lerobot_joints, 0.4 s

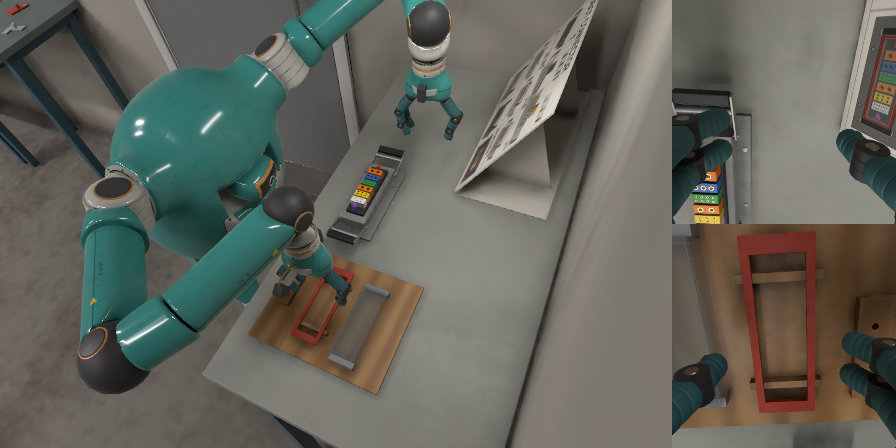R joints 109 63 -63 117 102 -98 -108, 427 -128 66, 0 0 -100, -99 -15 0, 75, tips 0 -47 146, 12 46 147, -12 46 147. L joints 134 91 -90 116 -66 93 62, 426 276 126, 0 0 -100, 99 15 0, 70, tips 0 44 146, 12 -43 147, -12 -43 147. Torso joints 405. Base. Camera 785 -373 793, -45 42 -79, 80 58 -15
{"right_j1.pos": 109.1, "right_j2.pos": 63.1, "right_j3.pos": -62.7, "right_j4.pos": 117.0, "right_j5.pos": 102.3, "right_j6.pos": -97.7, "right_j7.pos": -108.4, "right_grip.pos": 60, "right_thumb_x.pos": 0.0, "right_thumb_y.pos": -46.8, "right_thumb_z.pos": 145.7, "right_index_x.pos": 11.5, "right_index_y.pos": 45.7, "right_index_z.pos": 146.5, "right_middle_x.pos": -11.5, "right_middle_y.pos": 45.5, "right_middle_z.pos": 146.6, "left_j1.pos": 133.7, "left_j2.pos": 90.7, "left_j3.pos": -90.1, "left_j4.pos": 116.2, "left_j5.pos": -65.9, "left_j6.pos": 92.7, "left_j7.pos": 61.8, "left_grip.pos": 55, "left_thumb_x.pos": 0.0, "left_thumb_y.pos": 44.0, "left_thumb_z.pos": 145.8, "left_index_x.pos": 11.5, "left_index_y.pos": -43.0, "left_index_z.pos": 146.5, "left_middle_x.pos": -11.5, "left_middle_y.pos": -42.8, "left_middle_z.pos": 146.7, "t1.pos": 404.9, "forward.pos": 0.0, "left.pos": 0.0, "turn_left.pos": 0.0}

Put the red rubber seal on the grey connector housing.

{"right_j1.pos": 106.5, "right_j2.pos": 63.1, "right_j3.pos": -63.7, "right_j4.pos": 118.0, "right_j5.pos": 99.6, "right_j6.pos": -95.9, "right_j7.pos": -108.5, "right_grip.pos": 60, "right_thumb_x.pos": 0.0, "right_thumb_y.pos": -47.1, "right_thumb_z.pos": 145.7, "right_index_x.pos": 11.5, "right_index_y.pos": 45.8, "right_index_z.pos": 146.5, "right_middle_x.pos": -11.5, "right_middle_y.pos": 45.8, "right_middle_z.pos": 146.5, "left_j1.pos": 133.7, "left_j2.pos": 90.6, "left_j3.pos": -90.2, "left_j4.pos": 116.3, "left_j5.pos": -65.9, "left_j6.pos": 92.7, "left_j7.pos": 62.0, "left_grip.pos": 56, "left_thumb_x.pos": 0.0, "left_thumb_y.pos": 43.9, "left_thumb_z.pos": 145.9, "left_index_x.pos": 11.5, "left_index_y.pos": -42.7, "left_index_z.pos": 146.1, "left_middle_x.pos": -11.5, "left_middle_y.pos": -43.4, "left_middle_z.pos": 146.5, "t1.pos": 404.9, "forward.pos": 0.0, "left.pos": 0.0, "turn_left.pos": 0.0}
